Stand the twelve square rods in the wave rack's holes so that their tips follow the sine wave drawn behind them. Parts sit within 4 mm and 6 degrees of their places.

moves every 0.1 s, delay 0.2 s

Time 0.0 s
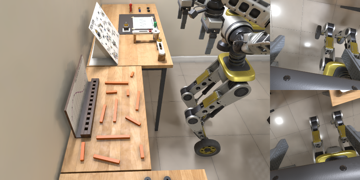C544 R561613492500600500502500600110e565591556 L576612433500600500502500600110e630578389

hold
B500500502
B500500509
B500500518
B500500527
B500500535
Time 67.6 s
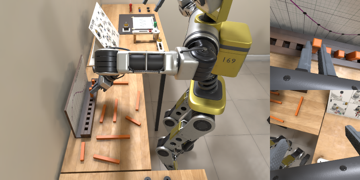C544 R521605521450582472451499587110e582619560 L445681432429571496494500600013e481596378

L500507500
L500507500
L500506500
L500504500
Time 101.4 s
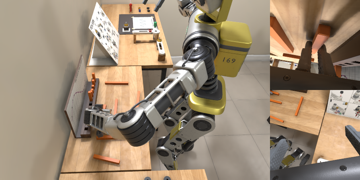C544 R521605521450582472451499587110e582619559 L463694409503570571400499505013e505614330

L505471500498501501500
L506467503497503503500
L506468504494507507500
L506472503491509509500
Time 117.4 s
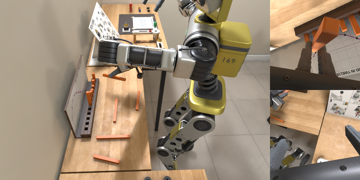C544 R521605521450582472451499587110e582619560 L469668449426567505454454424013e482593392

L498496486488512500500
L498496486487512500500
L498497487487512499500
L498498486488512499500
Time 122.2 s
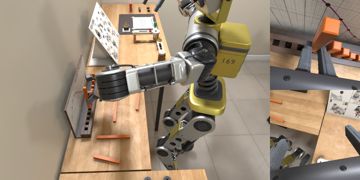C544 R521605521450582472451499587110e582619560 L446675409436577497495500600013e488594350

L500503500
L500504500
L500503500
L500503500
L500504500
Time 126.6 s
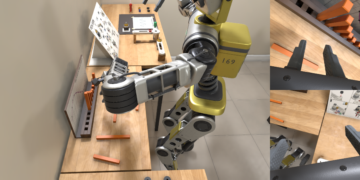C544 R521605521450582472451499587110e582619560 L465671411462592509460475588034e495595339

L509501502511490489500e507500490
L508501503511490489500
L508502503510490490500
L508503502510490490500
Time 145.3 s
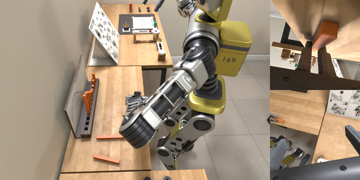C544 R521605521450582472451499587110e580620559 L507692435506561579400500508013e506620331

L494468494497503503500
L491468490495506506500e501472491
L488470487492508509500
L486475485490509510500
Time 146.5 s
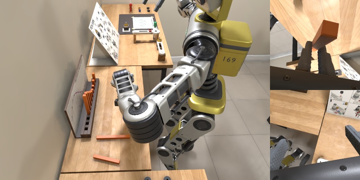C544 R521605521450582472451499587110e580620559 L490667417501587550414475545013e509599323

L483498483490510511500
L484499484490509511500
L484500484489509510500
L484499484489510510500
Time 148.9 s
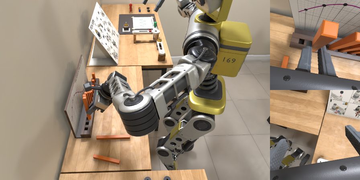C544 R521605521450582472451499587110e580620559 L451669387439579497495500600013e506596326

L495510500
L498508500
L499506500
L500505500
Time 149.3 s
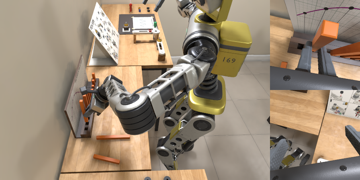C544 R521605521450582472451499587110e580620559 L448673387439579497495500600013e504598328

hold
L501501499
hold
L500500500
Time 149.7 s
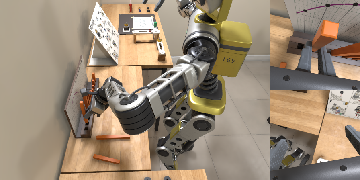C544 R521605521450582472451499587110e580620559 L448674387439579497495500600013e504598328

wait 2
L500500500
hold
L499502500
L499503500
L499504500
L500504500
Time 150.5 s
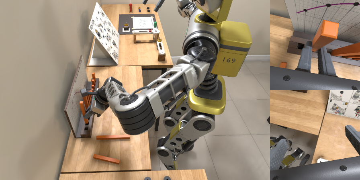C544 R521605521450582472451499587110e580620559 L448675387439579497495500600013e504599328

L501503500
L501503500
L500505500
L500506500
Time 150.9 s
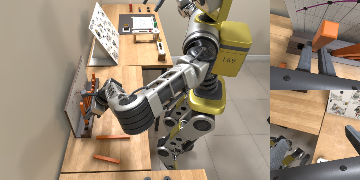C544 R521605521450582472451499587110e580620559 L448676387439579497495500600013e503599328

L500506500
L500506500
L500507500e496500504
L500507500
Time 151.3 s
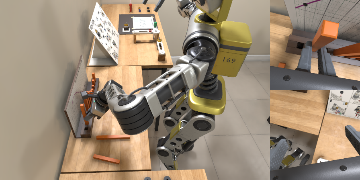C544 R521605521450582472451499587110e580620559 L448679387439579497495500600013e503600329

L499505500
L500505500
L500504500
hold
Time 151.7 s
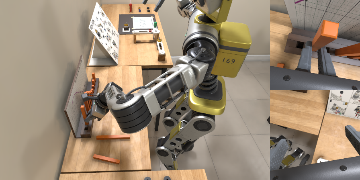C544 R521605521450582472451499587110e580620559 L448681387439579497495500600013e502600330

L500501500
hold
hold
L500500499500500500515
L500500499500500500508
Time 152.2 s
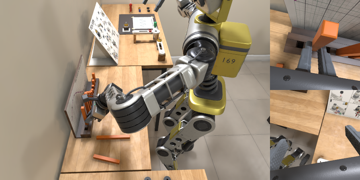C544 R521605521450582472451499587110e580620559 L448682387439579497495500600013e501601330

L500500500
hold
hold
L503496500
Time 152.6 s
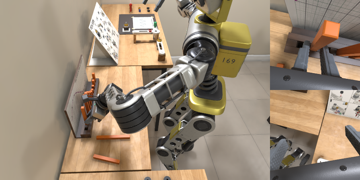C544 R521605521450582472451499587110e580620559 L448682387439579497495500600021e501601330

L507491499
L512484500
L515479501500500500513
L518477501
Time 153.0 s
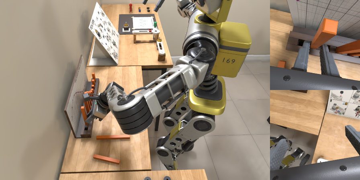C544 R521605521450582472451499587110e580620559 L451679387439579497495500600021e503600328

L518476502
L516480501
L513485500
L507492500
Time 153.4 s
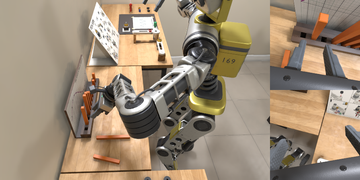C544 R521605521450582472451499587110e580620559 L458669387439579497495500600034e508597324

hold
hold
hold
L502502500500499499500
L505505500501499497500
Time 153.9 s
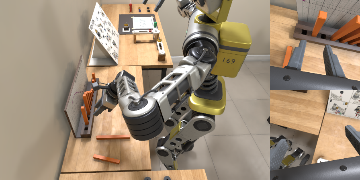C544 R521605521450582472451499587110e580620559 L460667387439579497495500600034e509597323

L509509501503499494500
L515513501506498491500
L520517502508497488500
L525519503509496485500
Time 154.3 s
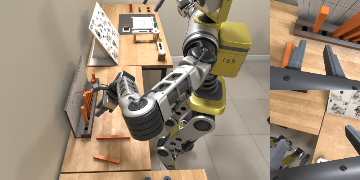C544 R521605521450582472451499587110e580620559 L463669388444583499493497600034e510598323

L529520505512494482500
L533519508514492480500
L536516510516491479500
L537512513519489478500
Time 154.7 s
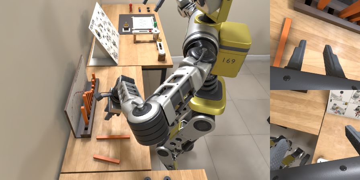C544 R521605521450582472451499587110e580620559 L474678389465593510483484597034e514599320

L535507516521486478500
L531501518522483478500
L526495519523480479500
L518489518524477480500
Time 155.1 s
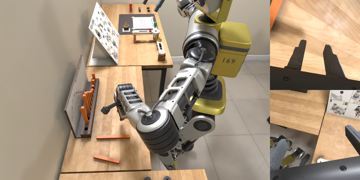C544 R521605521450582472451499587110e580620559 L490682396491594533458466584034e520601316

L509485516524474480500
L498484511523470482500
L488484504521468484500
L480484496519466485500
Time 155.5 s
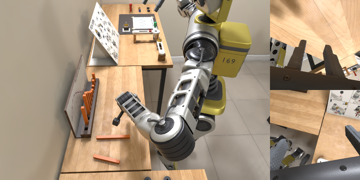C544 R521605521450582472451499587110e580620559 L496677403499577563422460547034e529602312

L474486488517464487500
L470491478515463488500e520493494
L469496469512463489500
L471500461508463489500
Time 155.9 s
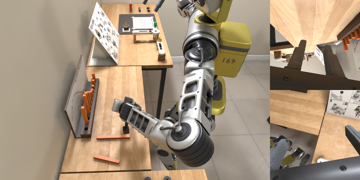C544 R521605521450582472451499587110e580620559 L486671400475560576404473490034e539600309

L474503455506464490500
L479506450504465491500e516490498
L484508448502467492500
L490510449500470492500
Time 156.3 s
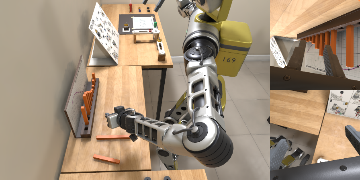C544 R521605521450582472451499587110e580620559 L474671382445557561422491438034e546596307

L495510452500474492500e512492500
L499509456499477493500
L502507462499480494500
L504506469499484495500e507494500
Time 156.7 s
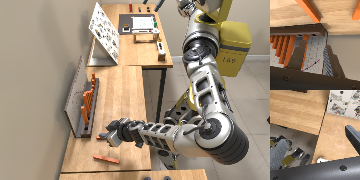C544 R521605521450582473451499587110e580620559 L471675360432565534454499411034e551592307

L504506476498488496500
L503504483498492497500
L502502491499495498500
hold
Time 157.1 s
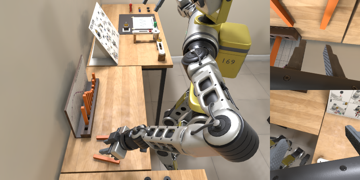C544 R521605521450582472451499587110e580620559 L473678347431570518475500403034e553589307

hold
L500501501
L500506501
L499512500
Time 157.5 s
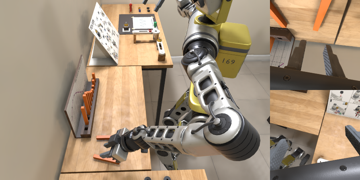C544 R521605521450582472451499587110e580620559 L473678346431571515478500402034e553589308

L498517500
L498519501
L500519501
L500517500
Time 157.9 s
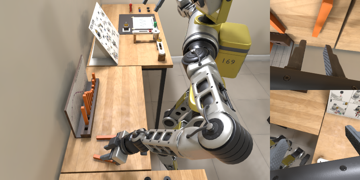C544 R521605521450582472451499587110e580620559 L472685346431571515478500402034e550594307

L500515500
L499512500
L499509500
L499506500
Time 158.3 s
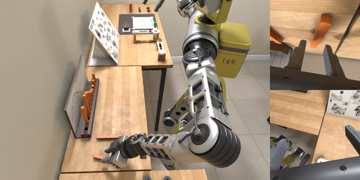C544 R521605521450582472451499587110e580620559 L472691346431571515478500403034e546598308

L500504500
L500503499
L500502499
L500502500e495498501
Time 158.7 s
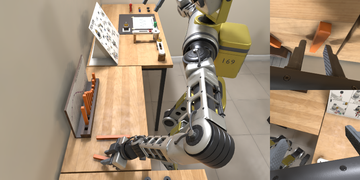C544 R521605521450582472451499587110e580620559 L472694346431571515478500402034e544599308

hold
hold
hold
hold
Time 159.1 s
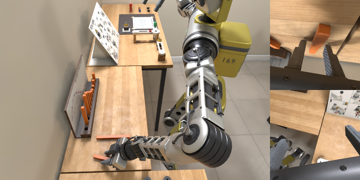C544 R521605521450582472451499587110e580620559 L472694346431571515478500402034e543598308

L500500500501500500466
hold
L500500500
hold
hold
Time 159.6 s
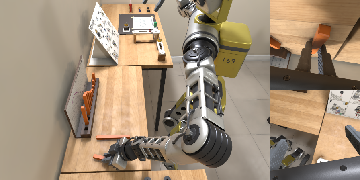C544 R521605521450582472451499587110e580620559 L472694346431571516478500402013e543598308

hold
L500490500
L499480501
L500473503502497500500
L499470505505495500500
L498472507509492499500
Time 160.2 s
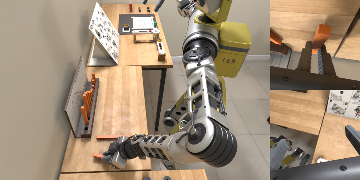C544 R521605521450582472451499587110e580620559 L472688346431571516478501402013e547595307

L498477508512489499500
L498482509513487499500
L497484508513487499500
L497487508512488499500
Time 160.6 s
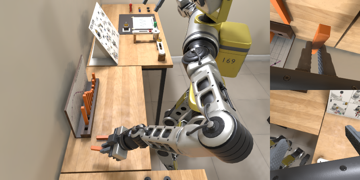C544 R521605521450582472451499587110e580620559 L471677349430569516492515401013e552591307

L498489508512488499500
L498490508513487499500
L498491508513487499500
L498492509513488499500
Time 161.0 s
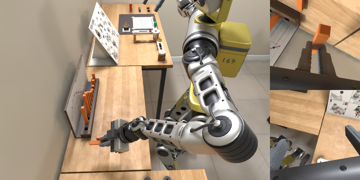C544 R521605521450582472451499587110e580620559 L470672353428567515511533406013e554591307

L498494509513488499500
L498495508513487499500
L497495508512487499500e499509500
L496495508512488498500
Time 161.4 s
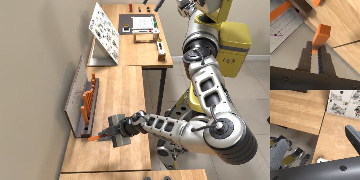C544 R521605521450582472451499587110e580620559 L469669357426565515529551419013e554593307

L497495509513488498500
L496495509513488499500
L497497508512487499500
L497497507512487499500
